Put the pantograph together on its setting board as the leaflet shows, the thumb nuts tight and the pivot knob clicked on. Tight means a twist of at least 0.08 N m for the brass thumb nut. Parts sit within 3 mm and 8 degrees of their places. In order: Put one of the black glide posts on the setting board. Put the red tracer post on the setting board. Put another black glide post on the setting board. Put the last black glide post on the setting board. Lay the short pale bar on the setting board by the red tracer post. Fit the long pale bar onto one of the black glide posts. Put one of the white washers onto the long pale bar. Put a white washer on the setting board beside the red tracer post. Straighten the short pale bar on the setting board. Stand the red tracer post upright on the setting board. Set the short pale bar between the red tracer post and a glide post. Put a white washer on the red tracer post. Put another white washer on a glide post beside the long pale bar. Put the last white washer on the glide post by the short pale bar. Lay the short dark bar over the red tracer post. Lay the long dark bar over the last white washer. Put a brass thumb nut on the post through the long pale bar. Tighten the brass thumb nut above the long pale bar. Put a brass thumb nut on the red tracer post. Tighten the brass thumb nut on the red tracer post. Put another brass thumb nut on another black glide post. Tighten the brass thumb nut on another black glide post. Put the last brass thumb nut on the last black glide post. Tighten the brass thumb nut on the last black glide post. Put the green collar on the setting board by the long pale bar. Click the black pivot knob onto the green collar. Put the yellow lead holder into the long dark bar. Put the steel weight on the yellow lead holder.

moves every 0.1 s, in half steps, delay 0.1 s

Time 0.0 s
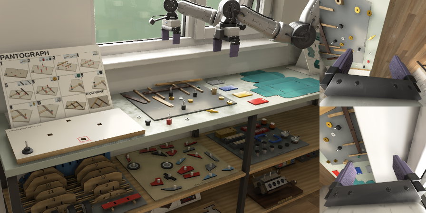C522 R515591693498600501448498585094e595557680 L569584609500600501551501414094e647563616

hold
Re500508518
Re501520546
Re501528566
Re498526573
R500500500e496522575
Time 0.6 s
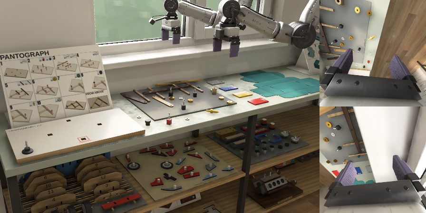C522 R515591693498600501448498585094e595561692 L569584609500600501551501414094e647563616

Re492518575
Re488514576
Re486510576
Re484504576
Re482500576
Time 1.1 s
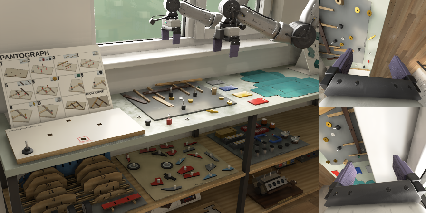C522 R515591693498600501448498585094e592565711 L569584609500600501551501414094e647563616

Re478494575
Re476490573
Re474486571
Re472482572
Re469476570
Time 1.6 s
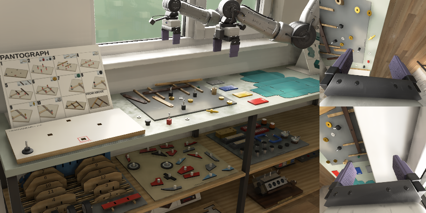C522 R515591693498600501448498585094e586562730 L569584609500600501551501414094e647563616

Re467472568
Re465468564
Re462464560
Re460460557
R496498498500500500500
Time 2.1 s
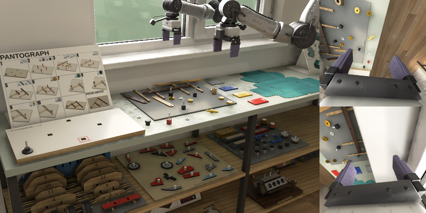C522 R516592694498600501448498585094e580556743 L570584609500600501551501414094e647563616

hold
hold
hold
hold
R496498496
R500496500
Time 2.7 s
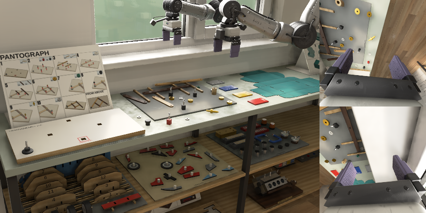C522 R516592695499600502448498585094e580556743 L570584609500600501551501414094e647563616

R506496501
R511496505
R509496509
R498498502e503504494
Re511514469
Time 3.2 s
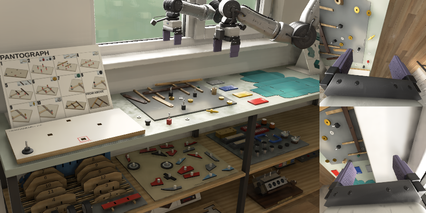C522 R518592695498600502448498585094e581557744 L569584608500600501551501414094e647563616

Re523524449
R502502496e532528444
Re530524440
Re528520439
Re521514451
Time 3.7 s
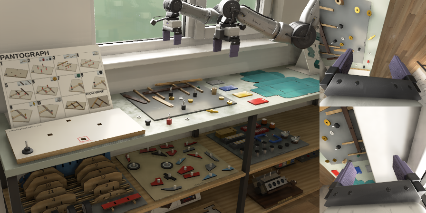C522 R516592694499600501448498585094e588563729 L569584609500600501551501414094e647563616

hold
hold
hold
R506502497
R525508489502498500500
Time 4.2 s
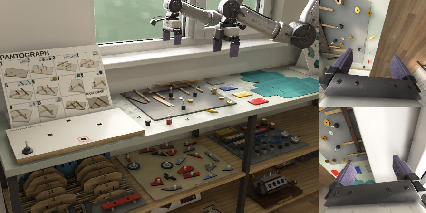C522 R516592694498600502448498585094e590564727 L569584609500600501551501414094e647563616

R556518478502496500500e547518491 L500500500
R593526464504496500500e579526483
R624526452504496500500e605528481
R643518450502496500500e623524483
R650506455498498500500e633516481
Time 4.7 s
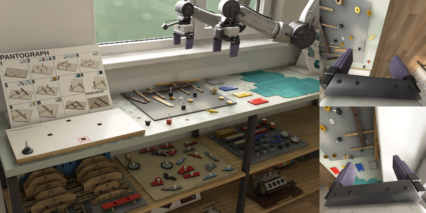C522 R542597685498600504445495583094e611569723 L569584609500600501551501414094e647563616

R643494462496502500500e631506482
R626484470496504500500e615498483
R599480481498506498500e593494486
R563484491498504498500e561492489
R530492495
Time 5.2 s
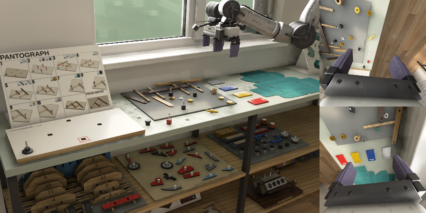C522 R570594678498600502447497585094e638569719 L570584609500600501551501414094e647563616

hold
R500500500500502500500
hold
hold
R498500500
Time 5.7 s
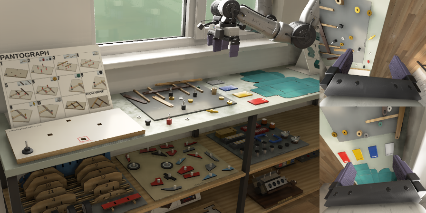C522 R572593678498600501448498586094e640569719 L569584609500600501551501414094e647563616

L498496496498500502500
L493490493495502507500e502500480
L487484489491502511500e502500464
L482478486488504515500e503498451
L482474484486504518500e506496441
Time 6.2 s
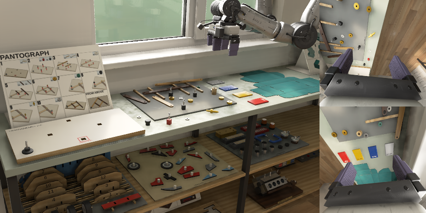C522 R572593678498600501448498586094e639569719 L567581607493600495550499413094e648563609

L484472484486506520500e508492429
L489472487486508522500e511488416
L495474490486512524500e514482408
L505482493488512521500e519474399
L517490494492514517500e521466395
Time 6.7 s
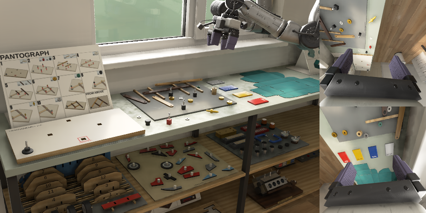C522 R572593678498600501448498586094e639569719 L565574604475595484544497410094e650559587

L532500495493514513500e526458391
L548510495497514508500e530452390
L565520491500512502500e537444393
L581530487506508495500e543438399
L595534482509504489500e548432404
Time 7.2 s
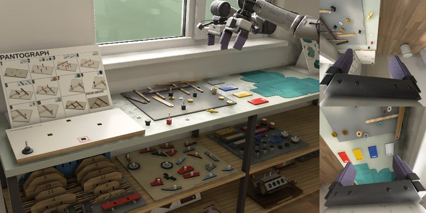C522 R572593678498600501448498586094e639569719 L576576602465592484534496406094e659546560

L608536476510500485500e551430412
L618534473510496481500e554428420
L622530473512492479500e555430432
L620524475514488476500e554432444
L614518477514486476500e553438454
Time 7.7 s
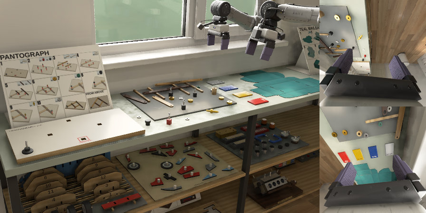C522 R572593678498600501448498586094e639569719 L605585596480598492536500407094e673528540

L605510481512486479500e548444463
L591506484510484481500e543452471
L577502488508486483500e536460478
L558500494507488487500e527470485
L538500498505492491500e517482490
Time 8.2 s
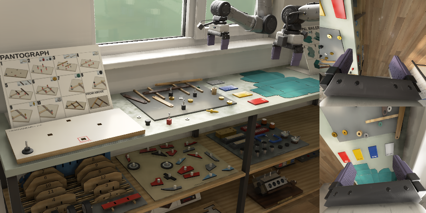C522 R572593678498600501448498586094e639569719 L630587591497600499548501412094e684516533

L520500498e510490495
L508500499500498498500
hold
hold
hold
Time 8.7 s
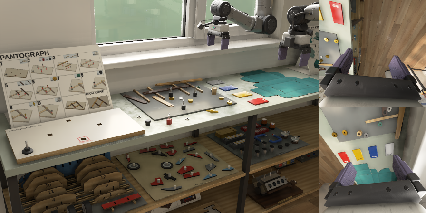C522 R572593678498600501448498586094e639569719 L634587591500600500551500414094e685515532

hold
B502500496
B505500489
B508500481
B511500474
B514501467
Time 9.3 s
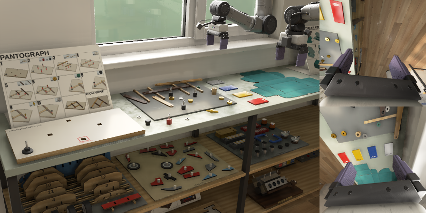C522 R570593680498600501452498587094e639569718 L629587591500600500548500412094e675515530

B517501460
B520501454
B524503448
B527504443
B530505438
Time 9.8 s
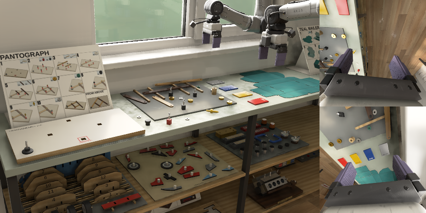C522 R564593689498600501466498594094e638569715 L607587592500600500533500406094e641515524

B532508433
B535511428
B538513424
B540515421
B541519418
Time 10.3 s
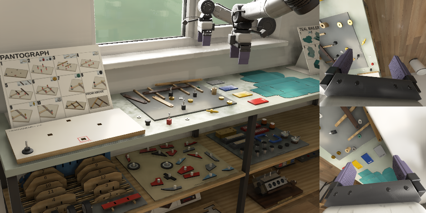C522 R556593701499600502491498600094e634569707 L573587596500600500508500400094e587515521

B541522415
B541525414
B541529413
B539532412
L500500498 B537534412
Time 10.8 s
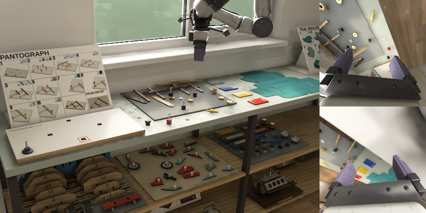C522 R551593710499600502523498597094e627569691 L535587605500600500477500403094e525515529

B534536413
B531538414
B528539416
B525538418
B521537420
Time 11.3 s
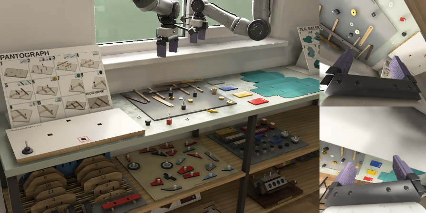C522 R552593713500600502552498586094e619569670 L505587618500600500448500415094e472515548

B517536424
B514535429
B512533433
B509530438
B506527443
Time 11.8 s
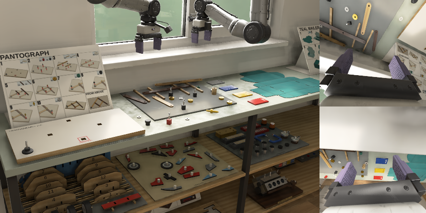C522 R558593710500600502572498569094e612569652 L486587631500600500427500431094e438515570

B504523448
B503520454
B502517460
B501515467
B501512474
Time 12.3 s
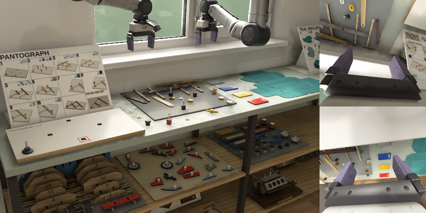C522 R564593705501600502583498556094e607569639 L480587640500600500417500445094e423515587

B501508482
B500505489
B499502495
hold
hold
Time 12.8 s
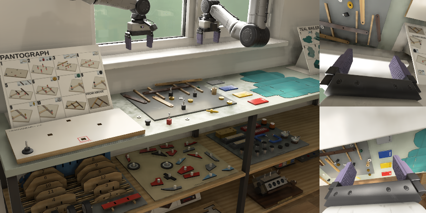C522 R565593703501600502586498552094e606569636 L479587642500600500414500449094e420515591

hold
hold
hold
R500504500 L500504500
R500516500e500516500 L500516500e500516500
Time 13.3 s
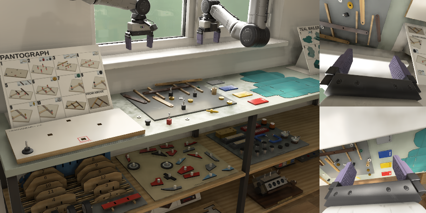C522 R565593704501600502586498552094e606569636 L479587642500600500414500449094e420515591

R500532500e500534500 L500532500e500534500
R500546500e500544500 L500546500e500546500
R500554500e502542498 L500554500e502548500
R500550500e502542498 L500550500e502546502
R502544500e500542500 L502544500e500544500
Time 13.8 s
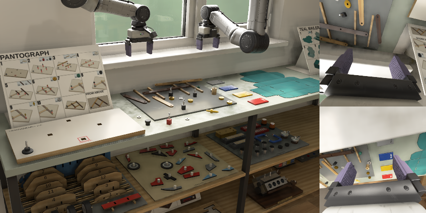C522 R565604704501600502586498552094e607579636 L478598642500600500414500449094e420526591

R500540500e500542500 L500540500e500542500
R500540500e500542500 L500540500e500542500
R500538500e500542502 L500540500e498540500
R500532500e498542502 L500532500e498536500
Re496530502 L500516500e498524498
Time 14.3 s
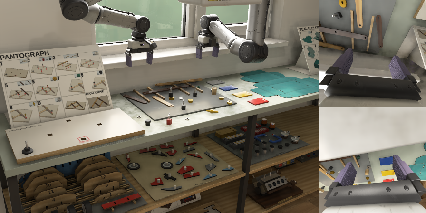C522 R565614704501600502586498552094e607590636 L479609642500600500414500449094e420537591

Le498508498
hold
hold
hold
R500502500
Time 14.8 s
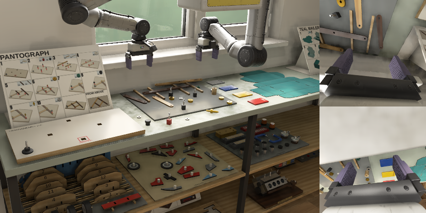C522 R565615704501600502586498552094e606592636 L479610642500600500414500449094e420538591

R506504501
R528510501498502500500
R563516501494502501500
R597520502492502501500
R627520502494504499500e589488484
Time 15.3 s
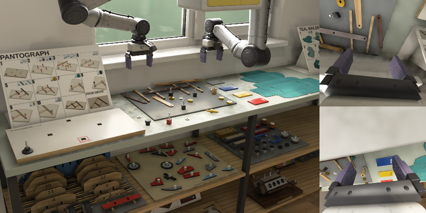C522 R577618704501600498586500551094e613591635 L479610642500600500414500449094e420538591

R649512502496504498500e607480482
R663496502496502500500e614472479
R663480504e612464480
R653464505504500500500e609458484
R636454507506498499500e601454485
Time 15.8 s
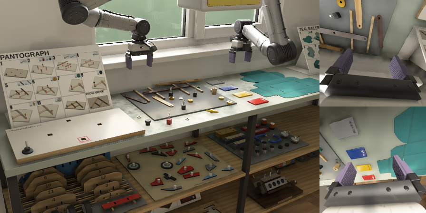C522 R617616705500600497587501549094e642583630 L479610642500600500414500449094e420538591

R612450508508496499500e585456491
R585454509506494499500e566460495
R557466506504496498500e546472497
R531480505502498498500e526482499
Re510494499
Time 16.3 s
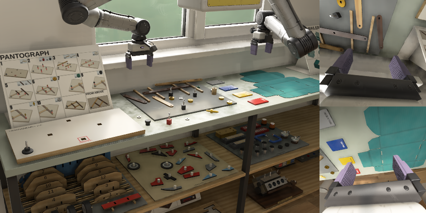C522 R638606706501600501585498552094e657574628 L479610642500600500414500449094e420538591

hold
R498502498500500500500
hold
R500500500
L500500500500500500460
L504498502500502500460
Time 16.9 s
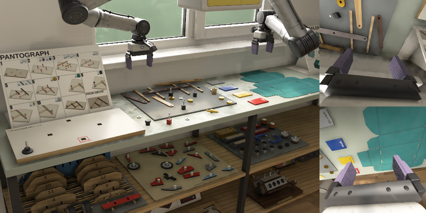C522 R638606707501600502585498552094e658574628 L479610642500600500414500449094e420538591

L510494503500504500460
L528492499500508500460
L549492493500514500460
L572498478500518500460
L588506462500518500468
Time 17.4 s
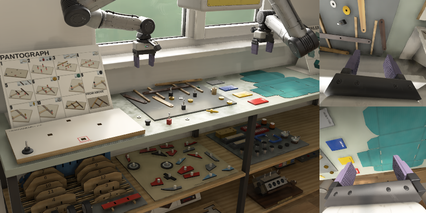C522 R637606707501600502585498552094e658574628 L488608641500600500409500458052e422543596

L595522447500516500500
L594540437500514500500e548572519
L585552434500512500500
L577558435500512498500
L573564436500510498500
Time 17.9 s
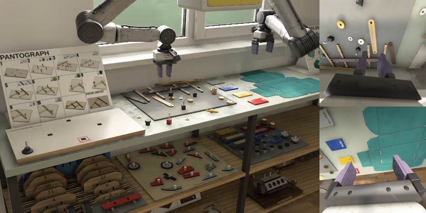C522 R638605707501600502585498552094e658574629 L511619625500600500405500469029e435561599

L573568436500510500500e559562490
L570562438500508500500e557554492
L561552447500508500500
L542536459
L525524473500504500500
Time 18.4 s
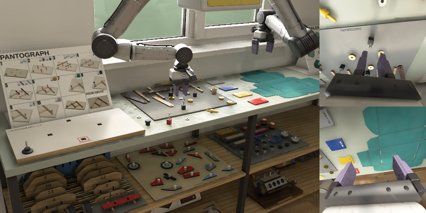C522 R638606707501600502585498552094e658574629 L528633611500600500403500476029e449574596

L511510487
hold
L500500500
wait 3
L500506498
L500514498500502498500
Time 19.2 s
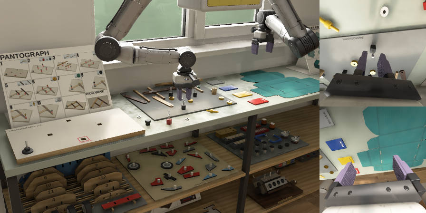C522 R638606707501600502585498552094e658574629 L529635609500600500403500477029e450575595

L498526496
L498534496498504500500
L500536496e505504508
L502532498
L500522500
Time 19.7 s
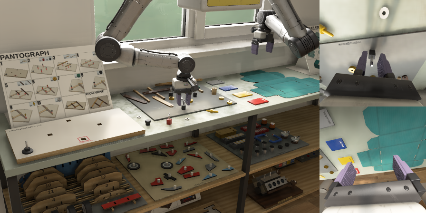C522 R638606706501600502585498552094e658574628 L529642608501600499402501479029e451576595

L500512498
hold
L500502500
L500500500500500500471
L500500500
hold
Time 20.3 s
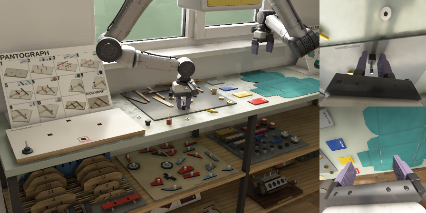C522 R638606707501600502585498552094e658574629 L529645608501600499402501479029e452576595

hold
hold
hold
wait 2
L496492498
L487484495500498500500
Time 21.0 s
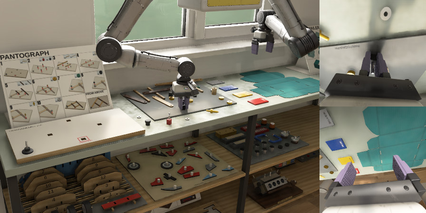C522 R638606707501600502585498552094e658574629 L529645608501600499402501479015e451576595

L471472491
L452466485500496500500
L427466476500494500500e436444463
L406472466500492500500e424426452
L389482460500492500500e421408436
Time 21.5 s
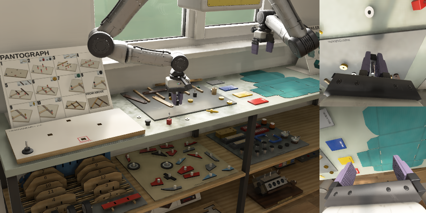C522 R638606707501600502585498552094e658574629 L517637604501600499403501476015e438564587

L378492455500490500500e428396427
L378498455500490500500e440394428
L381502457500490500500e452398433
L383502458500490500500e465402437
L381500459500490500500e475404438
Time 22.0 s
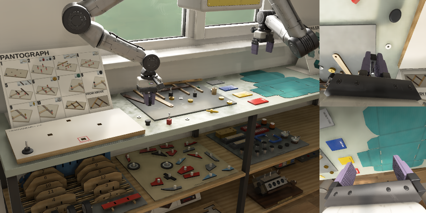C522 R638606707501600502585498552094e658574629 L486636592501600499405501467015e423537569

L381500459500490500500e486410441
L383500458500490500500e492420449
L383500456500490502500
L380498453500492502500
L378496453500492500500
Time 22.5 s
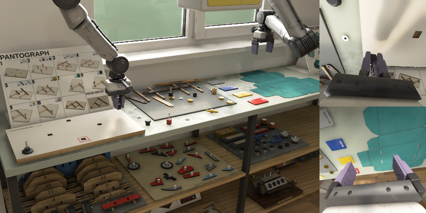C522 R638606707501600502585498552094e658574629 L455636581501600500409501459015e421517555

L379496457500490500500
L379500459500490500500
L381504461500490502500
L395508463500492502500
L414510469500494500500
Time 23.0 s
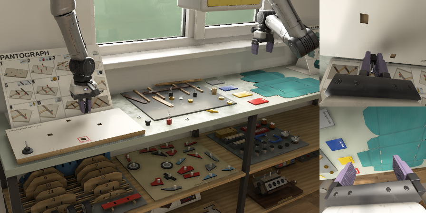C522 R638606706501600502585498552094e658574629 L423636570501600500413501451015e422510551

L443510480500496500500
L467508490
L487504493
hold
L500500500500498500500
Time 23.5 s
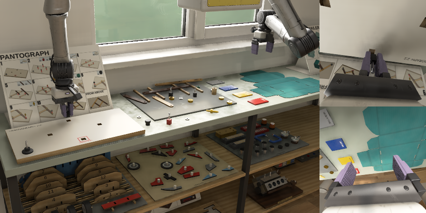C522 R638606707501600502585498552094e658574629 L412638566501600500414501449015e422511552

L500500500
hold
hold
hold
L504502498
L508504495498500498500
